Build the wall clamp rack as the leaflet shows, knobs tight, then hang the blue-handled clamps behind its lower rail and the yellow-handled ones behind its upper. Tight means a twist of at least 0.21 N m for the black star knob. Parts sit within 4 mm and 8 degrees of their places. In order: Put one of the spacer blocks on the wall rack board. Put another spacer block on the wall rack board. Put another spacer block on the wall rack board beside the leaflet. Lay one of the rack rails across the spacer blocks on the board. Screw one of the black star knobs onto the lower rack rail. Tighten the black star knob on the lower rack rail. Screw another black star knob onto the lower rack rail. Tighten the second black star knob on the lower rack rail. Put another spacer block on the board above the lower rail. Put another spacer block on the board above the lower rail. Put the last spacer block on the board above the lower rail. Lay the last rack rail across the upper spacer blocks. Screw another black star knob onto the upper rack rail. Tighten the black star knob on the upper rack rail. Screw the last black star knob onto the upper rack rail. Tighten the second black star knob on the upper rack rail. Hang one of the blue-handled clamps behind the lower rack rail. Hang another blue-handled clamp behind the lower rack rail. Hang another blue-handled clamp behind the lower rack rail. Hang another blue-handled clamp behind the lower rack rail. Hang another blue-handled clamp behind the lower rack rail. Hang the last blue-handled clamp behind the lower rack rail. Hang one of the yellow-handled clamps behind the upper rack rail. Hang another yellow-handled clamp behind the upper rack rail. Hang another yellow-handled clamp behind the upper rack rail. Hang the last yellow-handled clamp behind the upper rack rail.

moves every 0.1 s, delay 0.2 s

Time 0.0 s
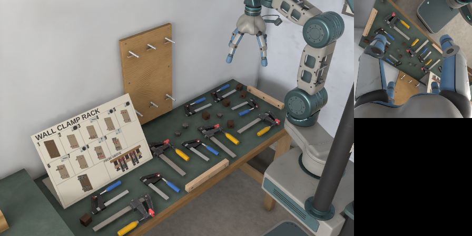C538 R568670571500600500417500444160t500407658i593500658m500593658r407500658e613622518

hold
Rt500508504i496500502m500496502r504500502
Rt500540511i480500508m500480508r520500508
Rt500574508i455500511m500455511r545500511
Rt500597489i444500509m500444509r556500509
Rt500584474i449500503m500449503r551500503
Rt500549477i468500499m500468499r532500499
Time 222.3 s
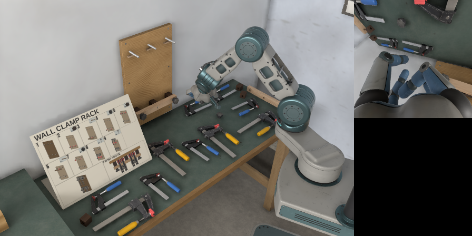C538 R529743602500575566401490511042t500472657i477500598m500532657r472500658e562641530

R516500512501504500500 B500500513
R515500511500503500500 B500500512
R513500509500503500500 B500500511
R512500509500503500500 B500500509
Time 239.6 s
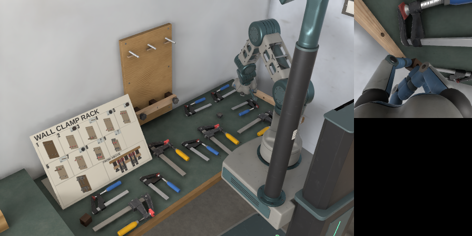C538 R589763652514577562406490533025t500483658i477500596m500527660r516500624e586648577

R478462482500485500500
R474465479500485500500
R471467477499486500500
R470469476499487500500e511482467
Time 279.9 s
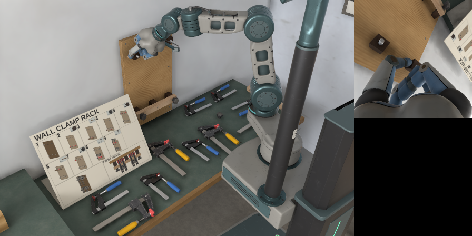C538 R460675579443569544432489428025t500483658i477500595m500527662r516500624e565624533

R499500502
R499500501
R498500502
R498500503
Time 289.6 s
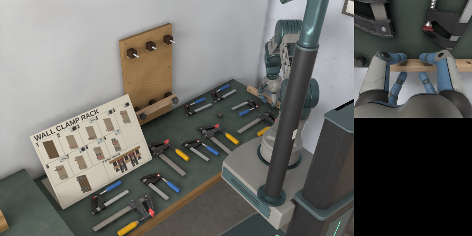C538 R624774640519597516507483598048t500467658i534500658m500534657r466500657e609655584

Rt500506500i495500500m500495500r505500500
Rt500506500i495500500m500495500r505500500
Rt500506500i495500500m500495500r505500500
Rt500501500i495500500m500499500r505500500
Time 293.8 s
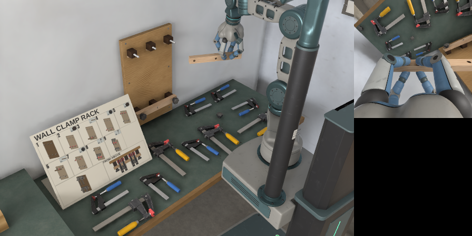C538 R549685601496599517414488550028t500478657i522500656m500525657r475500657e595622534

R454485487500487500500m498481491
R454487486500488500500m498481491
R453487486500489500500m498481491
R451489487500490500500m498481491
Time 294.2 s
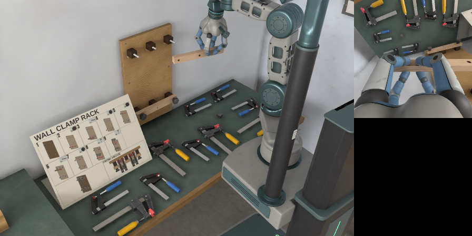C538 R529678595492599515406488531028t500478657i522500656m500525657r475500657e583623537

R450491489500490500500m498481491
R450494495501489500500m498481492
R451497500501490500500m498481492
R461499506500493500500m498481492e450507497
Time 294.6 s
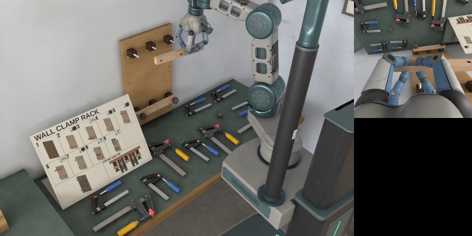C538 R508674591490599514402488516027t500478657i522500656m500525656r475500657e562624537

R473499510501496500500m498481491e460506496
R487499507m498481491e478503496
R497499503m498481491e493501497
Rm498481491r520499491
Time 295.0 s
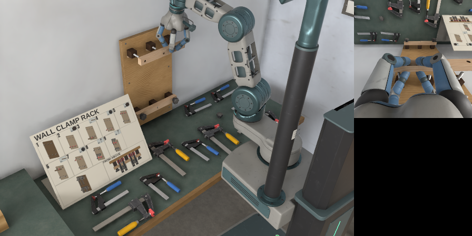C538 R493673593489599513401488507027t500478657i522500656m500525657r475500657e545626536

Rm498481491r520499491
Rm498481491r520499491
Ri482499490m498481491r520499490
Ri481499490m498481491r520499490
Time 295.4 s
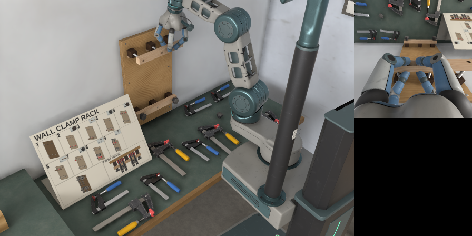C538 R493673594489598514401488507027t500478657i522500656m500525657r475500657e545626535

Ri481499490m498481491r520499490
Ri482499491m498481491r520499491
R498499501499501500500i482499491m498481491r520499491e491501494
R499498501498502499500i482499490m498481491r520499490e484501487
R498499499i482499490m497481491r520499490e486501488
R499499500i482499490m497481491r520499490e492501493
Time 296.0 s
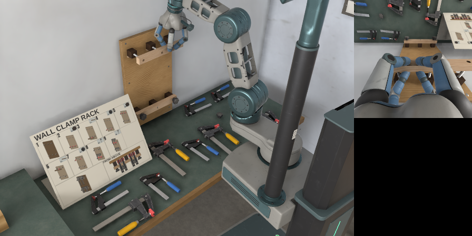C538 R493673594489599513401488508027t500478657i522500656m500525657r475500657e542626533

R500500503500501500500i482499491m497481491r520499491e495502498
R498499503i482499491m497481491r520499491e496502500
R497499503i482499491m497481491r520499491e497502501
R498499503i482499491m497481491r520499490e497502502
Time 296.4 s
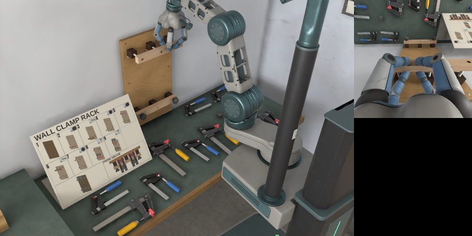C538 R492673594490599512401489509027t500478657i522500656m500525657r475500657e539627531

R498499503i482499491m497481491r520499490
R497499502i482499491m497481491r520499490
R497499503i482499491m497481491r520499490
R497499504i482499491m497481491r520499490
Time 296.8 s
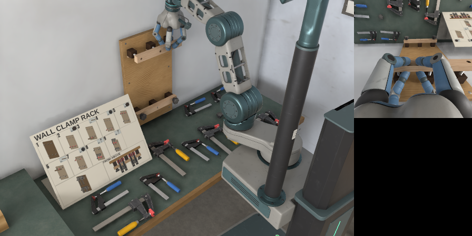C538 R491673595490599512401489510027t500478657i522500656m500525657r475500657e538628532

R496499505i482499491m497481491r520499491
R500500500i482499491m497481491r520499491
Ri482499491m497481491r520499491
Ri482499491m497481491r520499491
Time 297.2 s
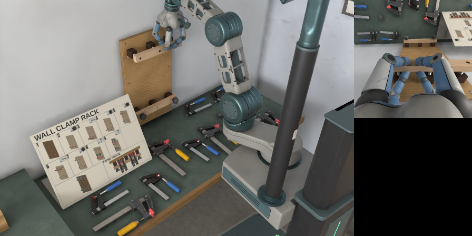C538 R491673595490599512401489510027t500478657i522500656m500525657r476500657e537628532

Ri482499491m497481491r520499490
Ri482499491m497481491r520499490
Ri482499491m497481491r520499490
Ri482499491m497481491r520499490
R499499502i482499491m497481491r520499490
Ri482499491m497481491r520499490
Ri482499491m497481491r520499490
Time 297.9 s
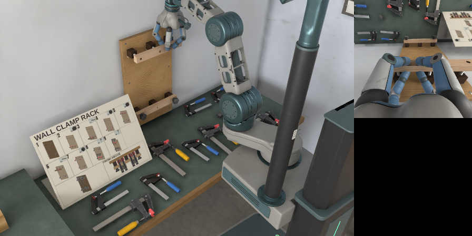C538 R491673595490599512401489510027t500478657i522500656m500525657r476500657e538628532

Ri482499491m497481491r520499490
R499500501499499501500i482499491m497481491r520499490
Ri482499491m497481491r520499490
R499500502i482499491m497481491r520499490
Ri482499491m497481491r520499490
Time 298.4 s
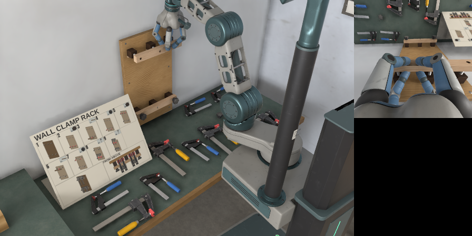C538 R491673595490599511401489510027t500478657i522500656m500525657r476500657e538628533

Ri482499491m497481491r520499490
Ri482499491m497481491r520499490
Ri482499491m497481491r520499490
Ri482499491m497481491r520499490
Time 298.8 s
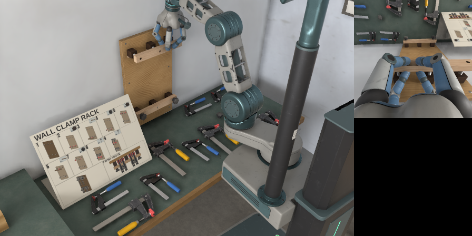C538 R491673595490599511401489510027t500478657i522500656m500525657r476500657e537628533

Ri482498491m497481491r520498490
Ri482498491m497481491r520498490
R499499501i482498491m497481491r520498490
R500499500i482498491m497481491r520498490
Ri482498491m497481491r520498490
R500500500i482498491m497481491r520498490
Ri482498491m497481491r520498490
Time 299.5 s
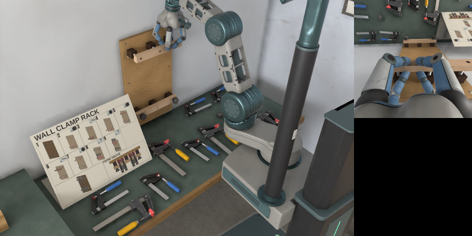C538 R491673595490599511401489510027t500478657i522500656m500524657r476500657e537628533

R500500500500500500500t499513494i482498491m497481491r520498490
Ri482498491m497481491r520498490
R500499500i482498491m497481491r520498490
Ri482498491m497481491r520498490
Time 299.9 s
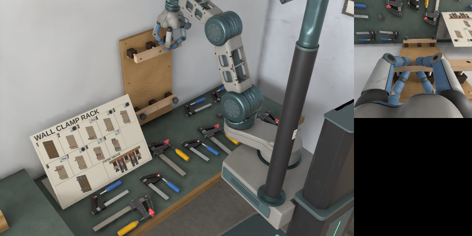C538 R491673595490599511401489509027t500478657i522500656m500524657r476500657e537628533

Ri482498491m497481491r520498490
Ri482498491m497481491r520498490
R499499501i482498491m497481491r520498490
Ri482498491m497481491r520498490
R499499502i482498491m497481491r520498490
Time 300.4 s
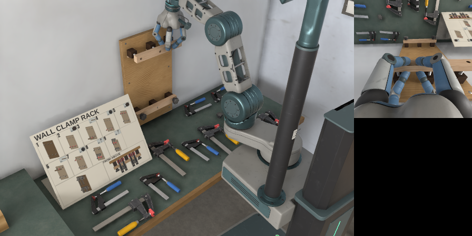C538 R491673595490599511401489509027t500478657i522500656m500524657r476500657e537628533

R498499502i482498491m497481491r520498490
R498499502t499513494i482498491m497481491r520498490
R499499502t499513494i482498491m497481491r520498490
R499499502500499500500t499513494i482498491m497481491r520498490
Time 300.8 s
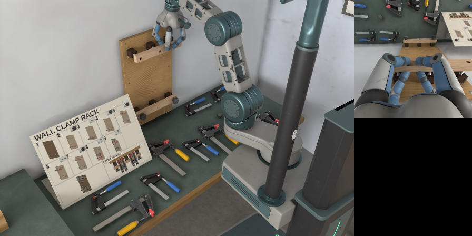C538 R491673596490599511401489510027t500478657i522500656m500524657r476500657e537628534

R498499502t499513494i482498491m497481491r520498490
R498499502500499500500t499513494i482498491m497481491r520498490
Rt499513494i482498491m497481491r520498490
R500499501t499513494i483498491m497481491r520498490
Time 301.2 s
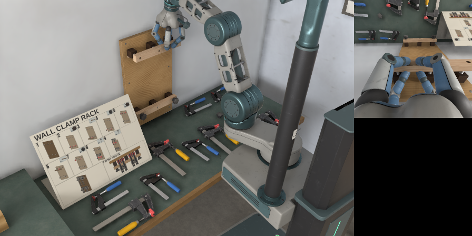C538 R490673597490599511401489509027t500478657i522500656m500524657r476500657e537629535

Rt499513494i483498491m497481491r520498490
Rt499513494i482498491m497481491r520498490
Rt499513494i482498491m497481491r520498490
R500499501t499513494i483498491m497481491r520498490
R499499502t499513494i483498491m497481491r520498490
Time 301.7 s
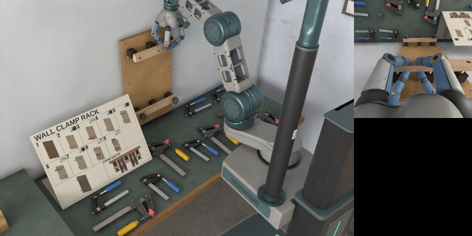C538 R490673597490599510401489508027t500478657i522500656m500524657r476500657e537629535

R498499502501500501500t499513494i483498491m497481491r520498490
R498500502t499513494i483498491m497481491r520498490
R497500503501500501500t499513494i483498491m497481491r520498490
R497499504501500501500t499513494i483498491m497481491r520498490
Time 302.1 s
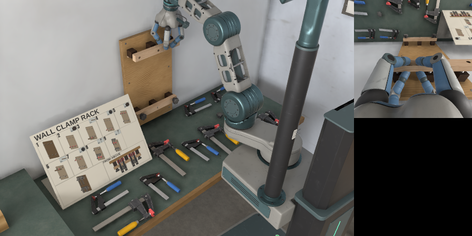C538 R489673598489599511401488508027t500478657i522500656m500524657r476500657e536629536

R497499503t499513494i483498491m497481491r520498490
R497499503501500501500t499513494i483498491m497481491r520498490
R497499503t499513494i483498491m497481491r520498490
R498499503t499513494i483498491m497481491r520498490
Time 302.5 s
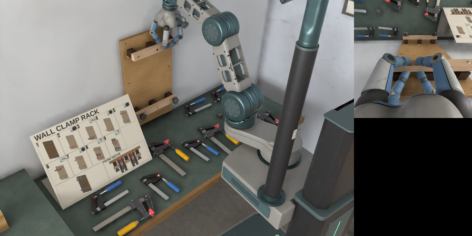C538 R488673600488599512401487508027t500478657i522500656m500524657r476500657e535630537

R499499502t499513494i483498491m497481491r520498490
R499499502t499513494i483498491m497481491r520498490
R498499502t499513494i483498491m497481491r520498490
Rt499513494i483498491m497481491r520498490
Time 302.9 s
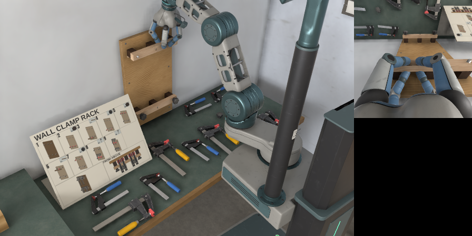C538 R487673601488598513401487508027t500478657i522500656m500524657r476500657e535631538

R499499501t499513494i483498491m497482491r520498490
R499499501t499513494i483498491m497482491r520498490
R499499502t499513494i483498491m497482491r520498490
R499499502501500501500t499513494i483497491m497482491r520498490
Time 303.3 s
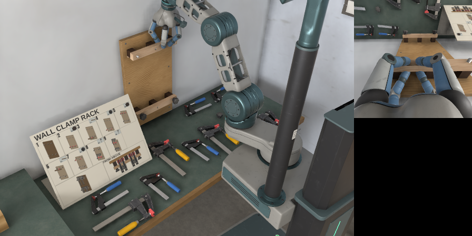C538 R487673601488598512401487508027t500478657i522500656m500524657r476500657e535631538

Rt499513494i483497491m497482491r520497490
Rt499513494i483497491m497482491r520497490
Rt499513494i483497491m497482491r520497490
R499500501t500507497i490499496m498490496r511499495
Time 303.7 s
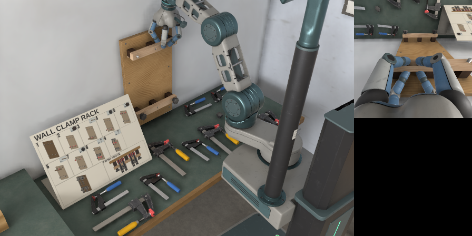C538 R487673601488598513401486508027t500478657i522500656m500524657r476500657e535631538

Rt500501500i499500500m500499500r501500500
R500499500t500498500i502500500m500502500r498500500
R500499500500500500500t500498500i502500500m500502500r498500500
R500498500
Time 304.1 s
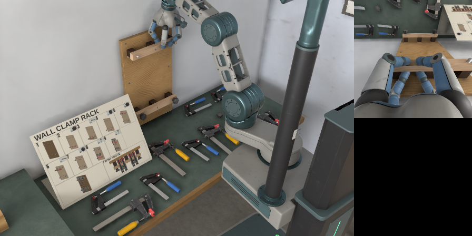C538 R487673601487598513401486508030t500477658i524500657m500526657r474500657e535631538

R500495500
R500491500
R500488500i500500499m500499499r501500499
R501486499
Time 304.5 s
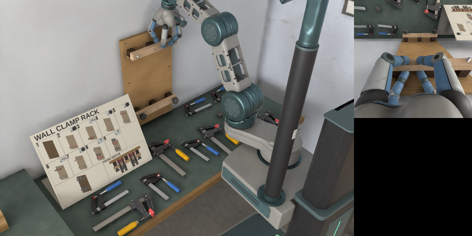C538 R487671601487598513401486508033t500475657i525500657m500528657r472500657e535631538

R501484499t500498500m500499500r502500500
R503485498i501500501r501500501
R505487495r500500501
R505491494i502500501
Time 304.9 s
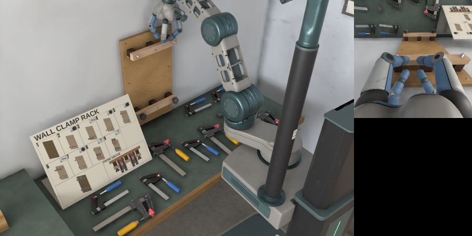C538 R487665600488598513401486508034t500474657i525500656m500527657r474500657e535632540

R503495496m500501500
hold
hold
hold
